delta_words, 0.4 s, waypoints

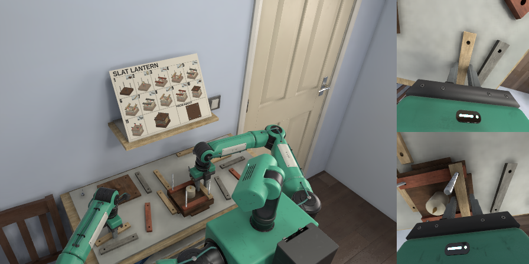R 58 1073 1069, 0 100 0, 84 0 54, 33. L -308 1113 827, 0 100 0, 66 0 -75, 23. Base. Camera 1139, 2 58 82, 100 -4 0

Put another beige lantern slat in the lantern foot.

R right 10 up 20 away 6 tipaway 0 open 5 L right 16 up 25 away 12 ccw 5 close 23 B500500500
